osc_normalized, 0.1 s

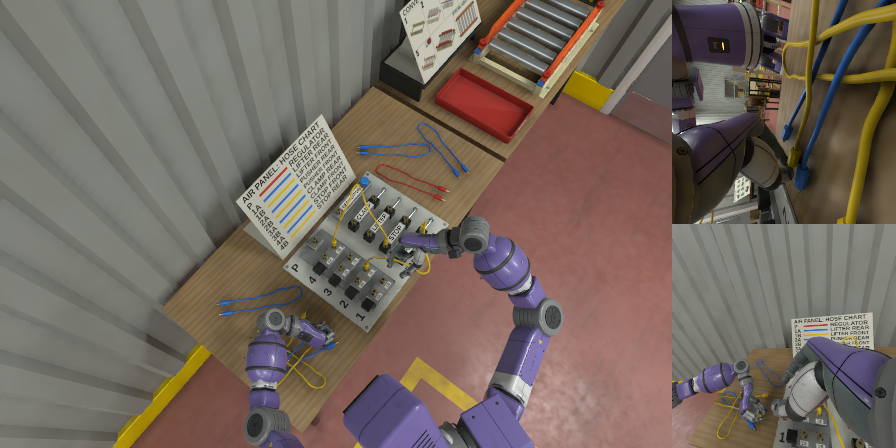R 502 -200 1192, -24 64 -73, 94 35 0, 14, tips 15 26 124, 15 67 125, 6 44 74, -10 40 66. L 519 5 839, 17 -70 -69, 97 24 0, 0, tips 16 -39 123, 16 -56 124, 6 -44 73, -10 -40 65. Base. Camera 184 113 2370, 39 -18 -90, -46 -89 -2

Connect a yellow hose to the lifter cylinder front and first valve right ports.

[0.000, 0.000, 0.000, 0.000, 0.000, 0.000, 0.71, 0.000, 0.000, 0.000, 0.000, 0.000, 0.000, 0.000, 0.000, 0.000, 0.000, 0.000, 0.000, 0.001, 0.004, -0.010, 0.000, 0.000, 0.000, 0.89, 0.000, 0.000, 0.000, 0.000, 0.000, 0.000, 0.000, 0.000, 0.000, 0.000, 0.000, 0.000, 0.000, 0.000, 0.000]
